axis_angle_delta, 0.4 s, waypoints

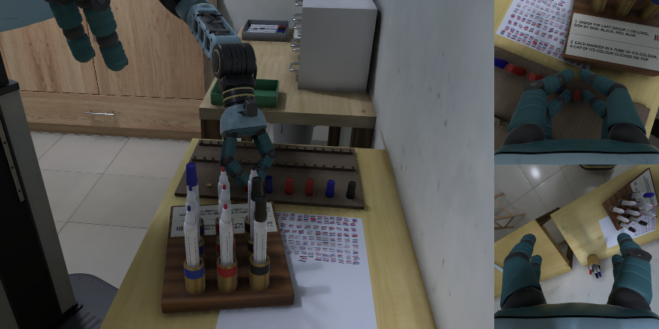R 536 -220 1138, 0 0 -100, 0 100 0, 112, tips 19 -66 131, 19 66 131, -19 66 131, -19 -66 131. L 443 212 793, 44 -39 -81, -67 -74 0, 6, tips 19 11 131, 19 -11 131, -19 -14 131, -19 15 131. Base. Camera 822 -383 1241, -47 72 -51, 84 55 0

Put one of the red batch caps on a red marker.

right position: 0.0 0.0 0.0
left position: 0.2 -0.3 3.2; gripper: 0.0; thumb: 0.0 -0.6 0.0; index: 0.0 0.6 0.0; middle: 0.0 0.1 -0.1; ring: 0.0 -0.1 -0.1
base: 0.0 0.0 0.0
